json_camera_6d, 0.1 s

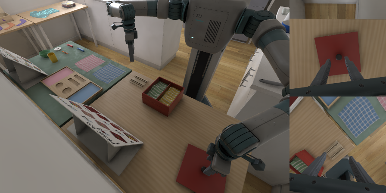R -84 -270 921, 3 66 75, -3 -75 66, 81. L 270 291 584, 3 66 75, -47 67 -57, 50. Base. Camera 722, -3 -66 -75
{"right": {"position": [-0.084, -0.270, 0.921], "rotation": [-0.999, 0.044, -0.002, -0.034, -0.749, 0.662], "gripper": 0.081}, "left": {"position": [0.270, 0.291, 0.584], "rotation": [0.881, 0.339, -0.331, -0.473, 0.669, -0.573], "gripper": 0.050}, "base": [0.000, 0.000, 0.000]}

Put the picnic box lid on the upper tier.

{"right": {"position": [-0.083, -0.270, 0.921], "rotation": [-0.999, 0.044, -0.002, -0.034, -0.749, 0.662], "gripper": 0.081}, "left": {"position": [0.270, 0.292, 0.585], "rotation": [0.881, 0.339, -0.331, -0.473, 0.669, -0.573], "gripper": 0.050}, "base": [0.000, 0.000, 0.000]}
